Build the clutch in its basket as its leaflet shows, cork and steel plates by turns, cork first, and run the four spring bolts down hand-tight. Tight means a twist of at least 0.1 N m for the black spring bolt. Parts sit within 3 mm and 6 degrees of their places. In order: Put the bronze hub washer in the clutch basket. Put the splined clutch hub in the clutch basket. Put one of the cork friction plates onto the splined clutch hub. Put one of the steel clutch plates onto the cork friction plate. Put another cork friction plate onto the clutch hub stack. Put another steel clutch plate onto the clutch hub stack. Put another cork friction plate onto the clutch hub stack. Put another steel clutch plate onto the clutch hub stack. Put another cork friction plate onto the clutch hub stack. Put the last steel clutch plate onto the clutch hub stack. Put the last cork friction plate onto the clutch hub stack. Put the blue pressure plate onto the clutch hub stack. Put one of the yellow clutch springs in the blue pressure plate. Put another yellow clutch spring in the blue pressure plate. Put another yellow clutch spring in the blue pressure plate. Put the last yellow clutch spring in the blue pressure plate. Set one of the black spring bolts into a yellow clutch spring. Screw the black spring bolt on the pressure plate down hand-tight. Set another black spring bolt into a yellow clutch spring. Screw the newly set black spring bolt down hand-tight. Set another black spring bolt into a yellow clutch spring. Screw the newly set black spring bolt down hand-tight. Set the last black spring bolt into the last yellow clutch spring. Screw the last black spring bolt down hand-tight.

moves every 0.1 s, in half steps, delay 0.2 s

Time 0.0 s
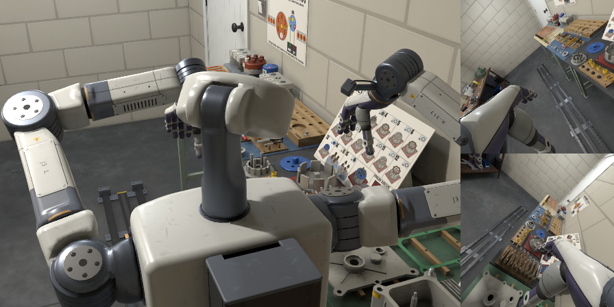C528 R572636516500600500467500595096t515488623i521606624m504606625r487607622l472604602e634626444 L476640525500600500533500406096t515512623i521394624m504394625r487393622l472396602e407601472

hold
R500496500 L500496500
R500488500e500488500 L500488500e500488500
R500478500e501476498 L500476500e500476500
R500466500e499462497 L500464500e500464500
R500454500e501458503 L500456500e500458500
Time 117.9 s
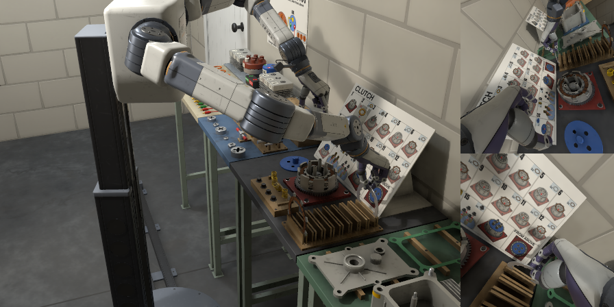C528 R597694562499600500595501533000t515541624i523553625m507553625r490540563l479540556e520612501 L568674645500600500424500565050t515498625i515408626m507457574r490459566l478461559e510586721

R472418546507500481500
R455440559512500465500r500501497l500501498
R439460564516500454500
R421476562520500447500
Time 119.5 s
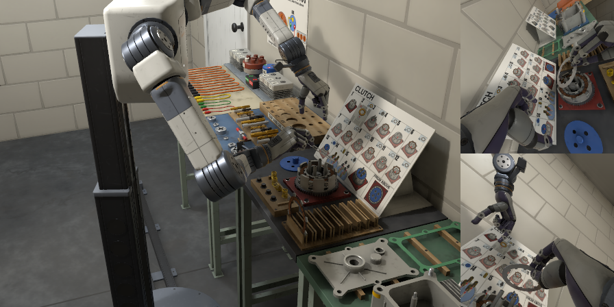C528 R557682602588538530536407512000t515541624i523553625m506553625r490542556l478542551e493655509 L568674645500600500424500565050t515498625i515408626m507457574r490459566l478461559e510586721

hold
hold
hold
hold
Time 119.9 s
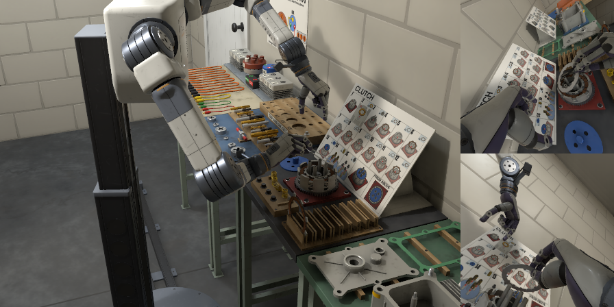C528 R557686603589534531532406511000t515541624i523553625m506553625r490542556l478542551e492657512 L568674645500600500424500565050t515498625i515408626m507457574r490459566l478461559e510586721

R501500498
R501500498
hold
hold
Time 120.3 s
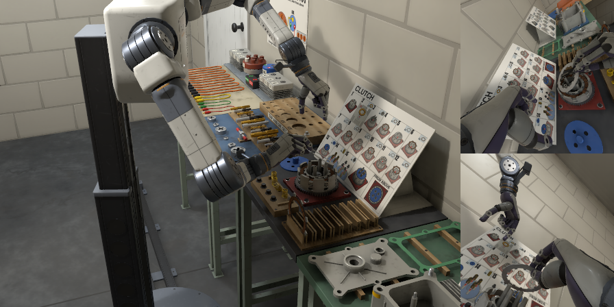C528 R557686603589534530533406511000t515541624i523553625m506553625r490542556l478542551e492657512 L568674645500600500424500565050t515498625i515408626m507457574r490459566l478461559e510586721

R501514503500502500500
R501528503498506499500
R500540504498506499500
R498542503
R493540500499502502500
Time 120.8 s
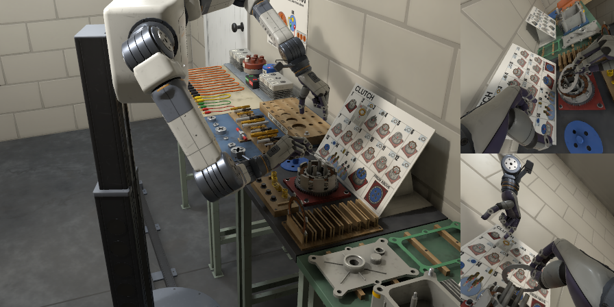C528 R557689603589534529533406511000t515541624i523553625m506553625r490542556l478542551e492658514 L568674645500600500424500565050t515498625i515408626m507457574r490459566l478461559e510586721

R489534496498502503500
R487530495497502505500
R489528496497500510500e497502501
R494522499497500510500
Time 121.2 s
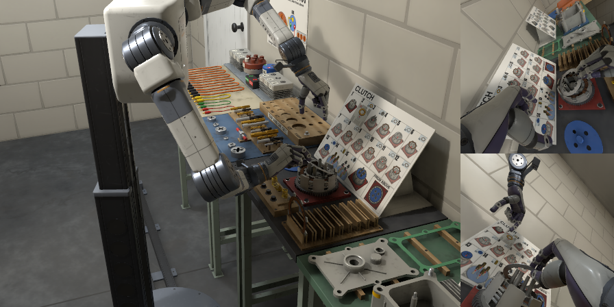C528 R556696603590535527533406511000t515541624i523553625m506553625r490542556l478542551e490661518 L568674645500600500424500565050t515498625i515408626m507457574r490459566l478461559e510586721

R500516500498500508500
R500510500
hold
hold
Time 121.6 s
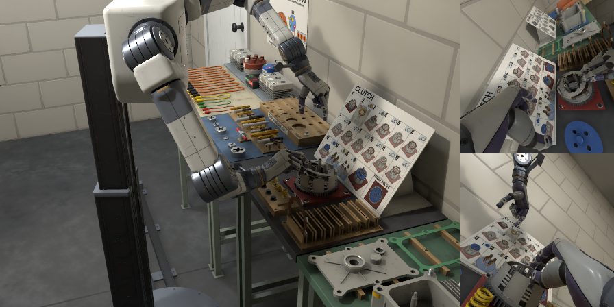C528 R555701602588540526538409513000t515540624i523552625m506553625r490542556l478542551e489661518 L568674645500600500424500565050t515498625i515408626m507457574r490459566l478461559e510586721

hold
Rt501507498i499497499m500497499r500501500
R500500500502500501500t499500500i500499500m500499500r500500499
R497500498500500500500t500498500i500502500m500502500r500499500
R490500497t500496500i500504500m500504500r500499500
R479492492m500504500
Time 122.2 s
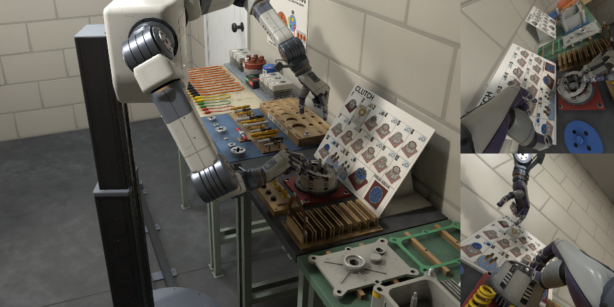C528 R555702602587541526539409512000t514538625i523553625m506553625r490542556l478542551e489661518 L568674645500600500424500565050t515498625i515408626m507457574r490459566l478461559e510586721

R470480484i500503500r500501500
R473464470499498509500
R484454456499496521500i500502500m500501500r500499502l500499501
R496454440500492535500m500502500r500499505l500498505e500440402
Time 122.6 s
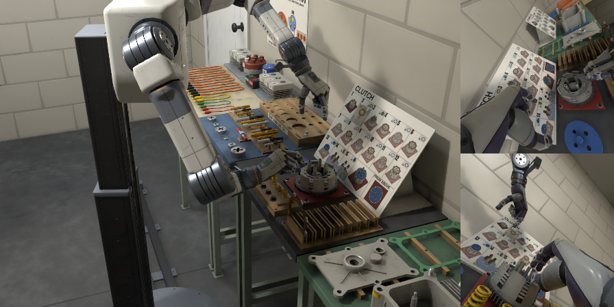C528 R550699600587541526539409513007t514535624i523557625m506557625r490542556l478542551e487661515 L568674645500600500424500565050t515498625i515408626m507457574r490459566l478461559e510586721

R504460428500490542500i500502500l500498504e501424396
R505468421500490547500t500499500m501501500r500502505l501499506e497414396
R504470419499490548500r500500505e491406402
R504474419499488548500r500499505l501500504e489400409
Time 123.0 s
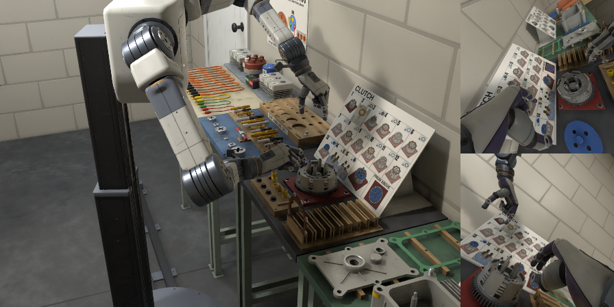C528 R549692588573561530559421516009t515535624i523559625m506559625r490541560l478540555e487650497 L568674645500600500424500565050t515498625i515408626m507457574r490459566l478461559e510586721

R504476419499488548500l500500502e485396419
R505480417501490549500e484394430
R504482419499490548500
R505484417499490548500
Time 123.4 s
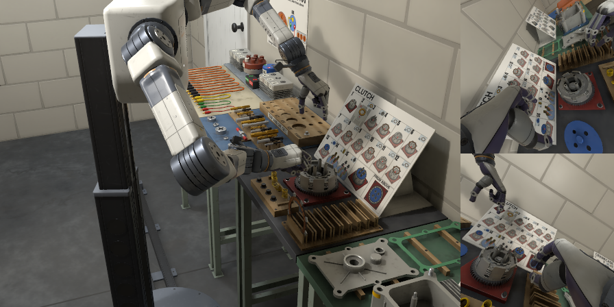C528 R549688572547582534581445521010t514534624i523559625m507559625r490540566l479539559e484631479 L568674645500600500424500565050t515498625i515408626m507457574r490459566l478461559e510586721

R504486419499490548500
R505490426499492544500
R503494437500492539500
R503496441500492535500
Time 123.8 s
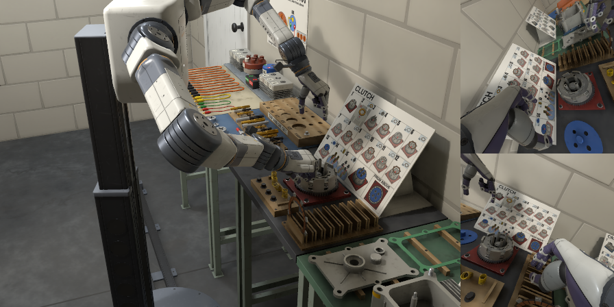C528 R548685556516592536592473527010t514534624i523559625m507559625r490540566l478539559e481611469 L568674645500600500424500565050t515498625i515408626m507457574r490459566l478461559e510586721

R503500444500494531500
R501504447499496525500e534426509
R500510449500498519500
R499518455500498512500
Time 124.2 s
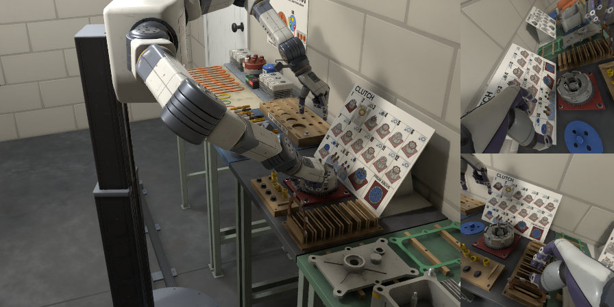C528 R548685546496593536595492531010t514534624i523559625m507559625r490540566l478539559e484596468 L568674645500600500424500565050t515498625i515408626m507457574r490459566l478461559e510586721

R496524467
R496518484
hold
R500502500
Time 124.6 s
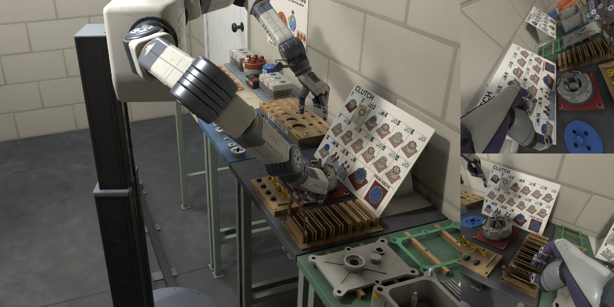C528 R547688537487592537594500533010t514534624i523559625m507559625r490540566l478539559e489586470 L568674645500600500424500565050t515498625i515408626m507457574r490459566l478461559e511586721

hold
hold
R501504503
R499510506
R498518508
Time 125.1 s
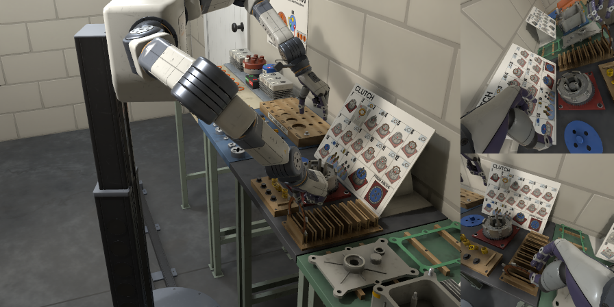C528 R547689537487592536594500533010t514534624i523559625m507559625r490540566l478539559e489587470 L568674645500600500424500565050t515498625i515408626m507457574r490459566l478461559e511586721

R495524509t501502500i500499500m500498500
R495524509498502499500t501505500i500496500m500496500
R496522507m500496500
R498514503t500505500i500496500m500496500
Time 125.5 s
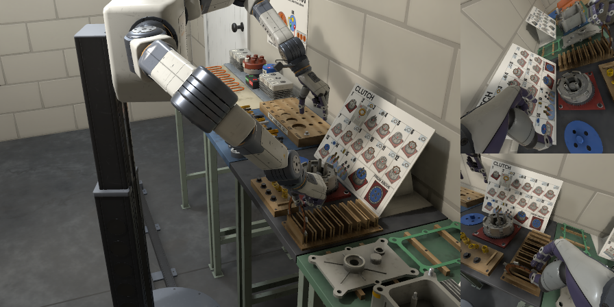C528 R547692538487592536594500533008t515535624i523559625m507558625r490540566l478539559e489591470 L568674645500600500424500565050t515498625i515408626m507457574r490459566l478461559e510586721

Rt500505500i500495500m500495500
Rt500499500m499500500
Rt500504499i500499500m499499500
Rt501510496i499498498m499497498r500500499l501500499
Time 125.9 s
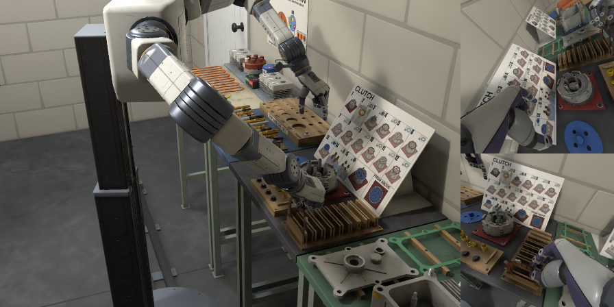C528 R546695539488593536595500532001t515539625i524554626m507554626r490540566l478539559e487596469 L568674645501600500424500565050t515498625i515408626m507457574r490459566l478461559e510586721

Rt501516494i499496497m500494497r500500497l501500497
Rt501516494i499494497m500493496
R499500502t501514495r500500497
Rr500500497l500500498
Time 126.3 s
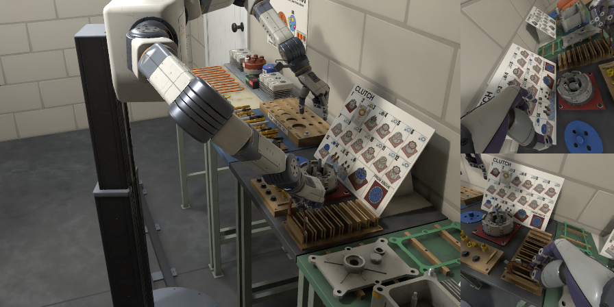C528 R546695539488593536595500532000t515540624i524555625m506554625r490540564l479539557e487596469 L568674645500600500424500565050t515498625i515408626m507457574r490459566l478461559e510586721

Rl501500498
Rr500500497l501501498
Rr500500497l500501498
hold
R499494502r500501498l500500498
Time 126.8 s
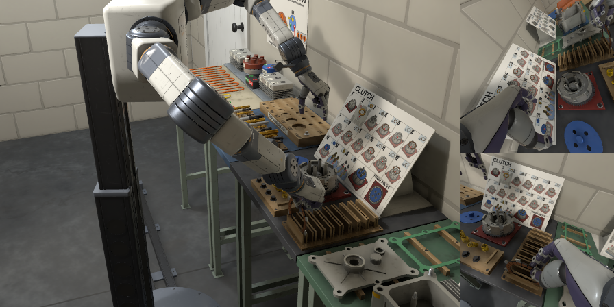C528 R546695539488593536595500532000t515540624i524554625m507554625r490540561l479540555e487596469 L568674645500600500424500565050t515498625i515408626m507457574r490459566l478461559e510586721

R499476502
R499454502r500501498l500501498
R498430503
R493418516501500498500e469462486
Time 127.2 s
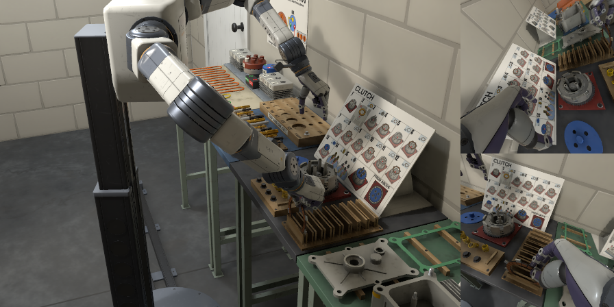C528 R546693539488593536595500532000t515540624i524554625m507554625r490540558l479540552e487595469 L568674645500600500424500565050t515498625i515408626m507457574r490459566l478461559e510586721

R487420541502500492500t502514495i498493498r499502499e450508479 Le500502500
R481434556500502484500
R489454558501504475500
R498470555501506468500
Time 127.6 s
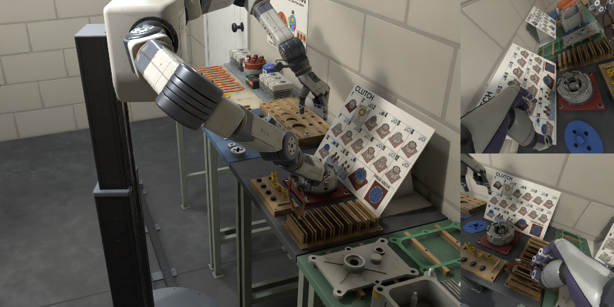C528 R545679543490593536595498532000t515541624i524554625m506554625r490541556l478541551e481589467 L568674645500600500424500565050t515498625i515408626m507457574r490459566l478461559e510586721

R504482556503508464500
R512484570503508460500
R520486584504508454500
R526490597505508449500
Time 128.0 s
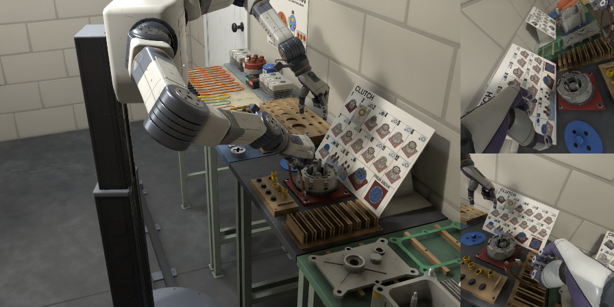C528 R544672554509593536594480529000t516540624i524554625m506554625r490542556l478542551e476599465 L568674645501600500424500565050t515498625i515408626m507457574r490459566l478461559e510586721

R530498606505510445500
R534506611503512444500
R532514610504512442500e557626597
R526524601503510444500e541616603
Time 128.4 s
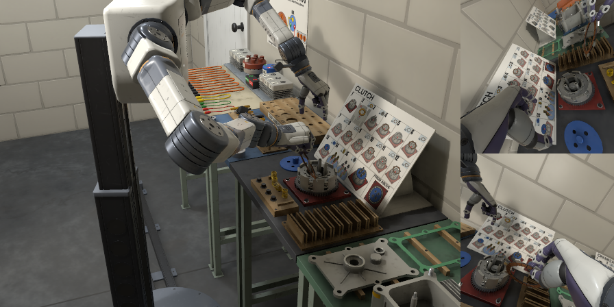C528 R550669572541584537583450522000t516541624i524554626m506554625r490542556l478542551e486617473 L568674645501600500424500565050t515498625i515408626m507457574r490459566l478461559e510586721

R516534594503510444500e525608606
R507546579503510444500e512600605
R497556563503510444500e501588600
R490560545502508454500e493568586
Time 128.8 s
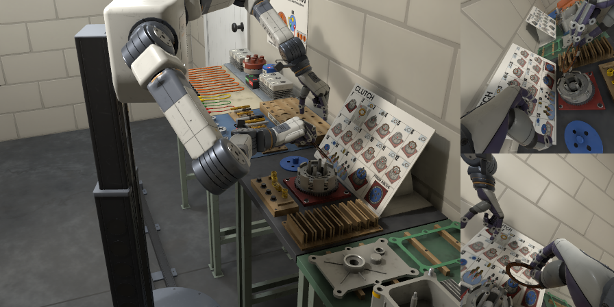C528 R557673592571561534560422515000t516541624i524554626m506554625r490542556l478542551e495640493 L568674645500600500424500565050t515498625i515408626m507457574r490459566l478461559e510586721

R489562531501504470500e491548569
R493546516501502487500
R497524505
hold
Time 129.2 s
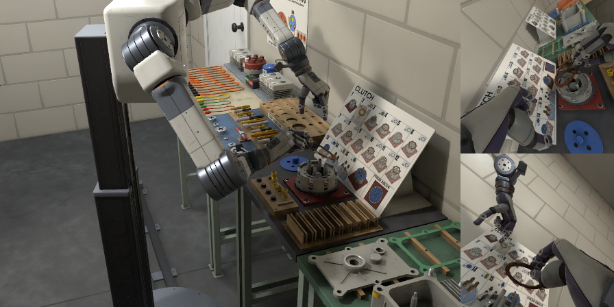C528 R557683602588536531534407511000t516541624i524555626m506554625r490542556l478542551e494654510 L568674645500600500424500565050t515498625i515408626m507457574r490459566l478461559e510586721

R501500498
hold
hold
hold
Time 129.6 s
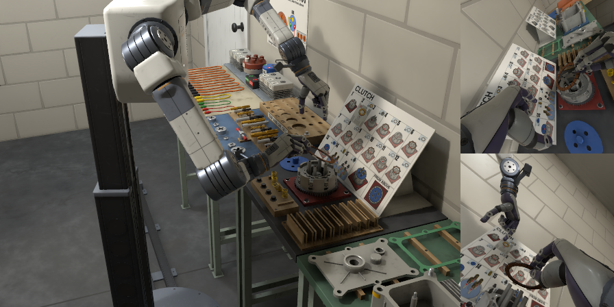C528 R556686603589534530533406511000t516541624i524555626m507554625r490542556l478542551e494656512 L568674645500600500424500565050t515498625i515408626m507457574r490459566l478461559e510586721

hold
R501500498
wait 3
R498514499497498498500
R495528497495494497500
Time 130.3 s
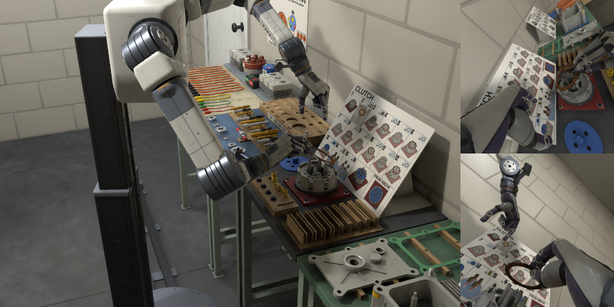C528 R556686603589535530533406511000t516541624i524555626m507554625r490542556l478542551e494656512 L568674645500600500424500565050t515498625i515408626m507457574r490459566l478461559e510586721

R493540496496492500500
R493544496496494502500
R490544497495496509500
R486540496493498516500t501513495i498492496m499494497
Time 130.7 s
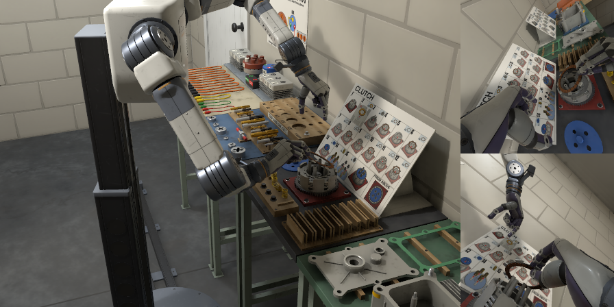C528 R555692602588535533532406514000t516541624i524555626m506554625r490542556l478542551e493656512 L568674645500600500424500565050t515498625i515408626m507457574r490459566l478461559e510586721

R487540495492500521500
R489538496492500521500
R492532498493500519500e500498496
R496524500495500516500t501511496i499495498m500497499
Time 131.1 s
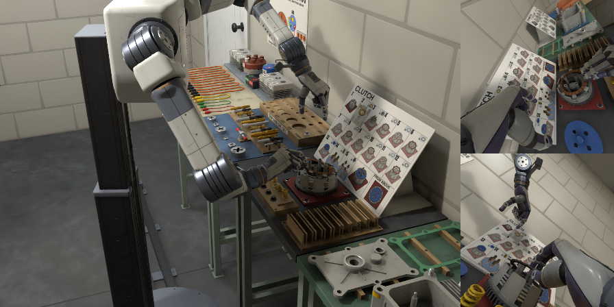C528 R553701601583545532541411519000t516540624i523554625m506554624r490542556l478542551e492657512 L568674645500600500424500565050t515498625i515408626m507457574r490459566l478461559e510586721

R500514500t500504499i500498500m500499500
R500508500500502504500t500499500i500501500m500501500
R498504499t500498500i500503500m500503500
R494504499499500502500i500503500m500503500
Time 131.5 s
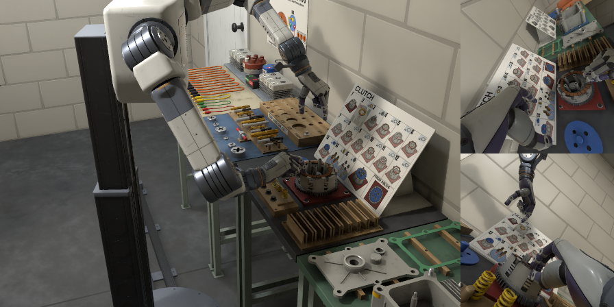C528 R552705601580552531548415521002t515537625i523555625m506554624r490542556l478542551e491657511 L568674645501600500424500565050t515498625i515408626m507457574r490459566l478461559e510586721

R482502494497498501500i500502500
R472498493t500497500
R475490492
R486482496
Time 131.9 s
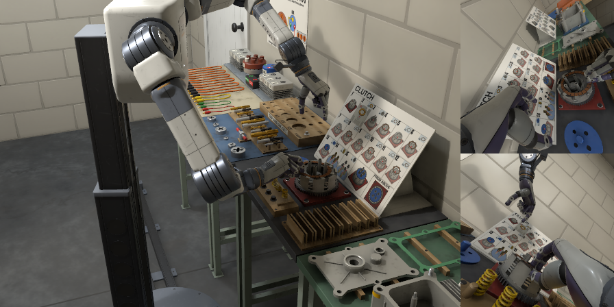C528 R551705601579553530549415521005t515538624i523558625m506558625r490542556l478542551e491657511 L568674645500600500424500565050t515498625i515408626m507457574r490459566l478461559e510586721

R505484503i500499500
R519490507
R524496507t500501500
R516498505t501500500
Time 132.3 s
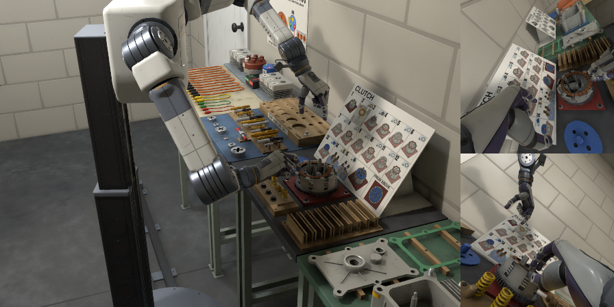C528 R548702600579553530549415522008t515535624i523558625m506558625r490542556l478542551e489656508 L568674645501600500424500565050t515498625i515408626m507457574r490459566l478461559e510586721

R508500502r500499501l500499501
Rt500499500i500501500m500501500r500497503l501498503
Rr500498506l501498505
Ri500502500l500499503
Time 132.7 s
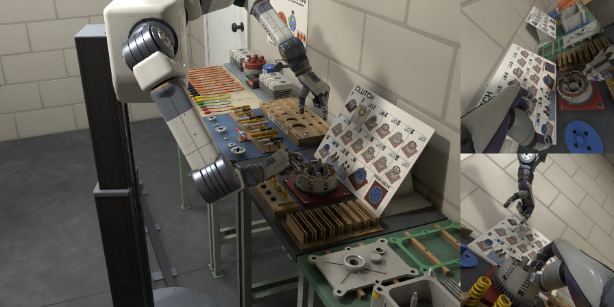C528 R551702601579553530549415522008t516535624i523557625m506558625r490542557l478541551e491656509 L568674645500600500424500565050t515498625i515408626m507457574r490459566l478461559e510586721

Rm500501501r500500503l500500502
R498492496r500500502l500500502 L495514501500506500500t500490500i500511500
R492478486r500500502 L483536506500516500500e494526506
R499470462496498507500r500500502e504468454 L472564509502528501500t500490500i500510500e492544509
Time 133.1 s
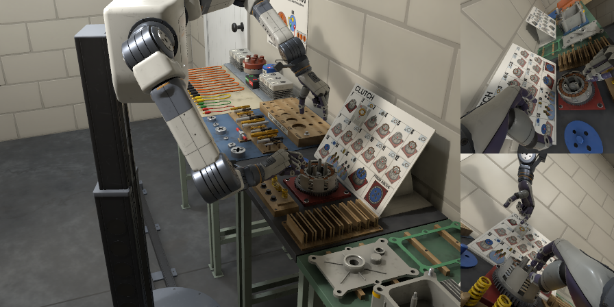C528 R551702601579553530549415522010t515534624i523559625m506559625r490540562l478539556e491656510 L568674645501600500424500565050t515498625i515409626m507457574r490459566l478461559e510586721

R516468435491494515500r500500502l501500502e510442425 L463584511499540502500t500491500i500511500e495552504
R530470418486490524500r500500502e509420410 L463594511499546502500t500491500i500512500e503548495
R536474412484488527500r500500502e505414410 L469594509500544500500t500491500i500506500e502554492
R535476414483488529500l500500501e503410420 L473588507499542497500t500501499i500503499e490574497
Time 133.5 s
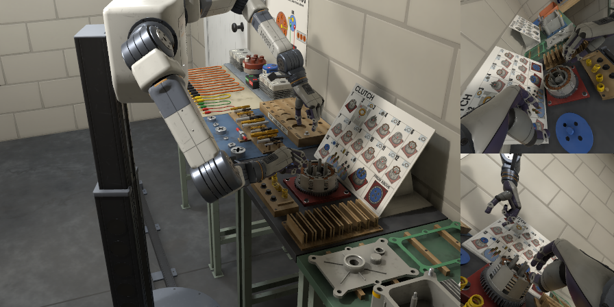C528 R552697592575560530554420526010t515534624i523559625m506559626r490540564l479539558e491650501 L562688647499600500440499580029t515485625i515424626m507457574r490459566l478461559e510592722

R538478409479488532500e501402424 L473582507499536497500t500500499i500502500e478586501
R540476401476486537500e498392429 L474576508498528499500t500498499i500504499
R544476396475484539500e497388438 L483552506500516500500t500491499i501508499m500500499r500500498l501499499
R545476394476484540500e504384451 Lt501486498i502513497m500500497r500500497l501500497
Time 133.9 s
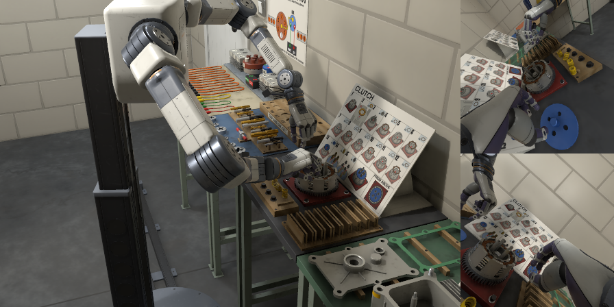C528 R559693574558577526566437541010t515534624i523559625m506559626r490540566l479539559e492633485 L556705648500600500463500593023t515481624i515430625m507457574r490459566l478461559e508606722

R543478400477486538500e512388468 Lt500501501i500498501m500500499r500501500l501500500
R540480410480486534500 Lt500502501i499494501m499500502r500500501l500500501
R533482424484488530500 Lm499500502r500500502l500500502
R526486441487492522500 Lt499501500m500500502
